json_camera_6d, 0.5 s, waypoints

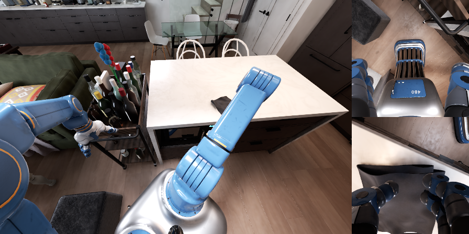R 415 -44 831, 3 60 80, -90 36 -23, 32, tips 0 -28 115, 15 27 118, -15 27 118. L -344 106 535, 0 61 79, 64 -61 47, 115, tips 0 72 116, 15 -71 117, -15 -71 117. Camera 684, 0 -61 -79
{"right": {"position": [0.415, -0.044, 0.831], "rotation": [0.429, 0.716, -0.551, -0.903, 0.361, -0.233], "gripper": 0.032, "thumb": [0.000, -0.028, 0.115], "index": [0.015, 0.027, 0.118], "middle": [-0.015, 0.027, 0.118]}, "left": {"position": [-0.344, 0.106, 0.535], "rotation": [-0.771, -0.505, 0.388, 0.637, -0.611, 0.470], "gripper": 0.115, "thumb": [0.000, 0.072, 0.116], "index": [0.015, -0.071, 0.117], "middle": [-0.015, -0.071, 0.117]}}

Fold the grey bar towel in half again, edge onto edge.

{"right": {"position": [0.415, -0.032, 0.847], "rotation": [0.429, 0.716, -0.551, -0.903, 0.361, -0.233], "gripper": 0.032, "thumb": [0.000, -0.028, 0.116], "index": [0.015, 0.027, 0.117], "middle": [-0.015, 0.027, 0.117]}, "left": {"position": [-0.344, 0.106, 0.535], "rotation": [-0.771, -0.505, 0.388, 0.637, -0.611, 0.470], "gripper": 0.115, "thumb": [0.000, 0.072, 0.116], "index": [0.015, -0.071, 0.117], "middle": [-0.015, -0.071, 0.117]}}
